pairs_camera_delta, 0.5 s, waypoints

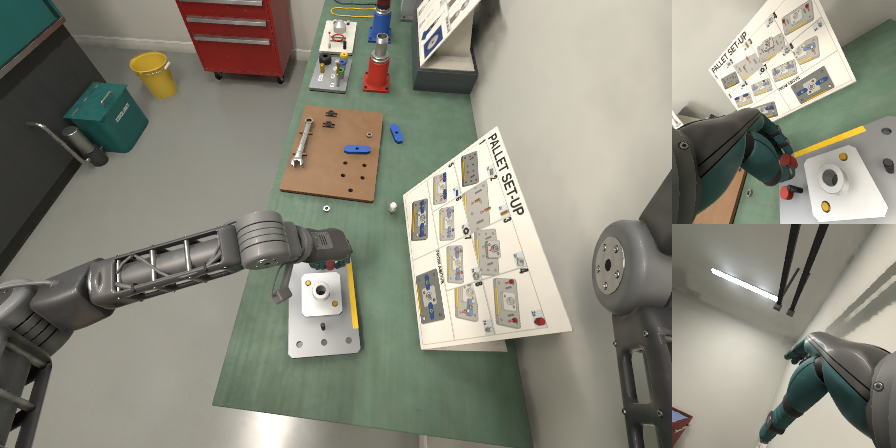R 199 -358 96, -13 -61 78, 5 -79 -61, 96, tips 15 -12 123, 21 106 124, 4 106 125, -13 107 122. L -13 85 620, -4 40 92, -94 29 -16, 15, tips 15 -31 125, 24 -61 126, 6 -62 125, -10 -43 56. Base. Head 6 60. Camera 1598, 0 -50 -87

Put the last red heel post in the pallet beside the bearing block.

R: position x=+0 y=-1 z=+0 rotation rx=+0.1 ry=+0.0 rz=+0.0 index index_x=+0 index_y=+0 index_z=+0 ring ring_x=+0 ring_y=+0 ring_z=+0 | L: position x=+0 y=-1 z=+0 rotation rx=+0.1 ry=+0.0 rz=+0.0 grip=-15 thumb thumb_x=+1 thumb_y=-8 thumb_z=-2 index index_x=-1 index_y=+6 index_z=-2 middle middle_x=+0 middle_y=+2 middle_z=-1 ring ring_x=+0 ring_y=+0 ring_z=+0 | base forward=-122 left=+1 turn_left=+0.1
